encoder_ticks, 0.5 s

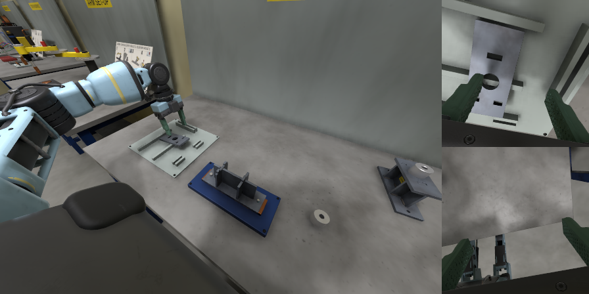R joints 20 133 37 113 137 -90 41, 383 -295 285, 0 0 -100, 0 -100 0, 110. L joints 124 70 -91 80 101 -91 101, 524 492 60, 1 -19 -98, 100 1 1, 77. Torso joints 358. Base. Head 34 42. Camera 200 47 415, 61 42 -67, 56 -83 0
2281,3562,2464,3336,3606,1024,2519,110,3461,2844,1017,2957,3199,1018,3198,77,358,0,0,2048,2435,2527

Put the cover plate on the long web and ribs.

2282,3562,2464,3336,3606,1024,2519,110,3458,2868,1021,2995,3197,1016,3206,77,358,0,0,2048,2435,2527
